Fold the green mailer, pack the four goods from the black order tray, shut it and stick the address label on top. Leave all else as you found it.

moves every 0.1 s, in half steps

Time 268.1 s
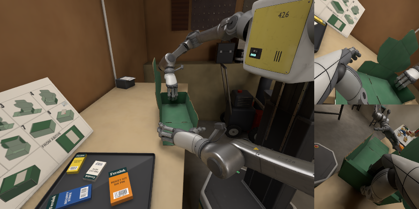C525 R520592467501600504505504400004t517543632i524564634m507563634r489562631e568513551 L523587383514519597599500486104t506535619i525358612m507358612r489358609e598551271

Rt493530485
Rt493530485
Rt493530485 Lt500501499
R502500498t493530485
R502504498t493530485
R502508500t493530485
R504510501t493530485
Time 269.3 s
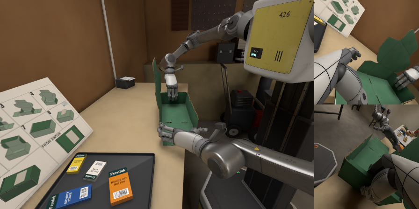C525 R520592467500600504505504400004t517542632i525563634m507562634r488561631e568514551 L523587383514519597599501486104t506539615i525358612m507357612r489357608e598550272

Rt504532484
Rt504532484
Rt504532484
Rt504532484r500497499
Rt504532484
Rt504532484
Rt504532484
Rt504532484
R504518501t504532484 L499500504
R504514501t504532484 L494502509500502500500
R502512500t504532484 L491504514500504500500
R502510500t504532484 L486504517500506500500
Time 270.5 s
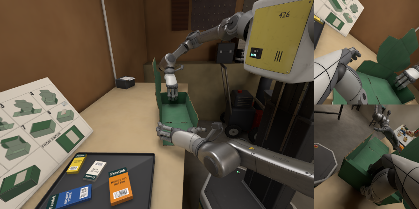C525 R520592467501600504505504400004t517542632i526563634m507562634r488561630e568514551 L521588385516519597599500484104t506539615i525358611m507357612r489357608e595550273

R502506498t504532484 L485506519500506500500
R502504498t504532484 L485506523500506500500
R504500499t504531484 L490506526
R504498501t504531485 L496502528500502500500
R504496499t503531484 L502502527
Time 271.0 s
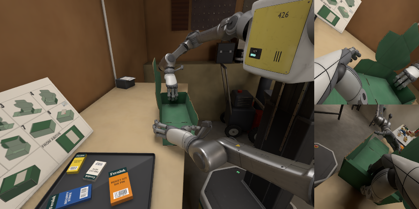C525 R520592467501600504505504400003t517543632i526563634m507562634r488561631e568513551 L518589392520518596598500480104t506539615i525358611m507357612r489357608e587551277

Rt503531484i496482492 L504500528
R502498498t503531484 L509502525500496500500
Rt503531484 L516500518500492502500
Rt503531484r501496499 L524500513500486502500
Rt503531484m499491496 L524498510500484500500
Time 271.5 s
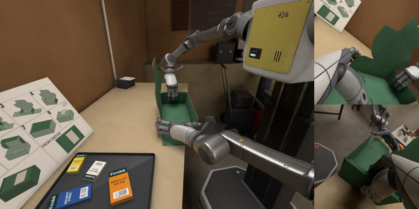C525 R521592467501600504505504400003t518543632i524563634m507562634r489561631e568513551 L521590398513519597599500487104t506539615i525357611m507357612r489357608e597563283

Rt503531484 L517498508500484500500
Rt503531484r500495498 L506498510500484500500i500500501
Rt503531484 L500498508502486500500
Rt503532484i498484493 L500498508502490500500
Rt503532483
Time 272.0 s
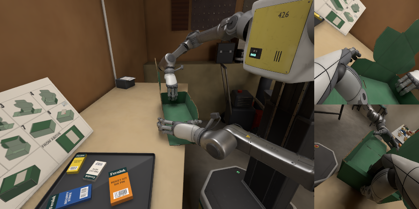C525 R520592467501600504505504400003t517542633i524562634m506562634r489562631e568513551 L522590400503519598600500497104t506540614i525357612m507357612r489357608e612575293

Rt503532483
Rt503532483 L502500502500496500500
Rt503532483
Rt503533483
R503498497t503531485i499486494m499492496 L503500503502498502500i500502501r500500501
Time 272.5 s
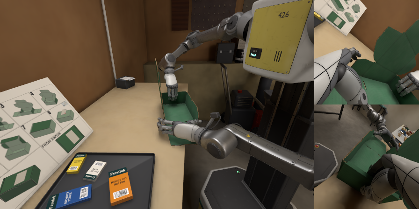C525 R520592467501600504505504400004t517542633i524562634m506562634r489562631e568513551 L521590400502519598600500498104t506540614i525357612m507357612r489357608e613576295

Rt501516494i500493497m500496498r500497499 L505500497t500498502i500505505m500504504r500504504
Rt500499500i499500500m501500500r500500501 L507500489500496500500t501494504i500508507m500507507r500508507
Ri499501500m500501500r500501500 L509500486500494500500t501492508i500510509m500510509r500510509
L511500486502494502500t501489510i500511509m500510509r500510509
L510498492502494502500t501491508i500511509m500511509r500510509
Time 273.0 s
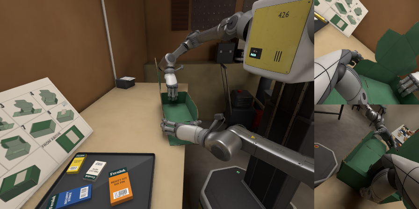C525 R521592467501600504505504400008t517539633i524563634m506563634r489563631e568513551 L523590398499519598600501501104t506532622i525369623m506368622r489367618e618577295

L511500498500494500500t500502499i500509506m500511508r500511508
Rt499498501i501504501m500502501r500502500 L509498504500494500500t499508492i500498498m500511507r500511507
Rt500502500i501501501m500501501r500498500 L508500508m500511507r500511507
Rt500507498i500498500m500499500 L506498510500496500500t500499499i500499500m500502501r500504502
Rt500498500i500499500m500500501r500502500 L504498509t500489508i500507504m500499498
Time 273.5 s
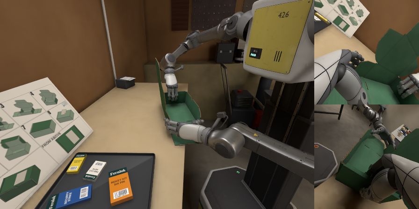C525 R521592467501600504505504400009t517538634i524563635m506564635r489563632e568513551 L525590399494519598600500506104t506536618i525372625m506381632r489383629e624581300

L504498509t500488509i500508504
Rt500498501r500503500 L502500509t500491505m500500499
Rr500501500 L501500506t499496502i500504502m500502501r500501501
L501498504t499496502i500505503m500503502r500502502
L502498502t499495502
